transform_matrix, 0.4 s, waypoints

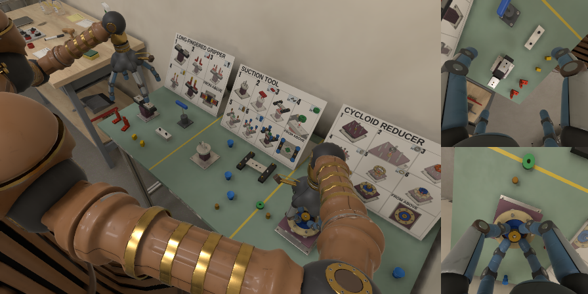R 625 -407 96, -1 1 -100, 97 -25 -1, 34, tips 0 -26 179, 26 0 178, 0 27 179, -27 0 179. L 449 446 214, 0 0 -100, 0 -100 0, 195, tips 0 110 179, 110 0 179, 0 -110 179, -110 0 179. Base. Camera 184 -621 900, 37 57 -73, 81 -59 -6
right matrix: 0.254 0.967 -0.006 0.625 0.967 -0.254 0.010 -0.407 0.008 -0.008 -1.000 0.096; gripper: 0.034; thumb: 0.000 -0.026 0.179; index: 0.026 0.000 0.178; middle: 0.000 0.027 0.179; ring: -0.027 0.000 0.179
left matrix: 1.000 0.000 -0.001 0.449 0.000 -1.000 0.002 0.446 -0.001 -0.002 -1.000 0.214; gripper: 0.195; thumb: 0.000 0.110 0.179; index: 0.110 0.000 0.179; middle: 0.000 -0.110 0.179; ring: -0.110 0.000 0.179
base: 0.000 0.000 0.000

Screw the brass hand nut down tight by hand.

right matrix: -0.482 0.876 -0.012 0.625 0.876 0.482 0.004 -0.406 0.009 -0.009 -1.000 0.096
left matrix: 1.000 0.000 -0.001 0.449 0.000 -1.000 0.001 0.446 -0.001 -0.001 -1.000 0.214
